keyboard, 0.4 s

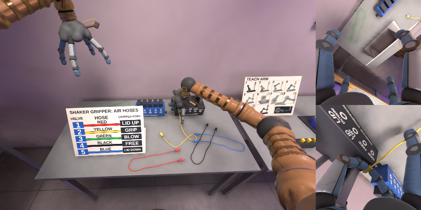R 147 689 698, -7 94 35, -98 0 -19, 9, tips 0 -14 163, 126 0 172, 1 15 163, -127 0 172. L -361 306 632, 0 100 0, 100 0 4, 195, tips 0 110 179, 110 0 179, 0 -110 179, -110 0 179. Base. Camera 783, 0 70 72, 100 0 0

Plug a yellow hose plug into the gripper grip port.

R> f4 x9
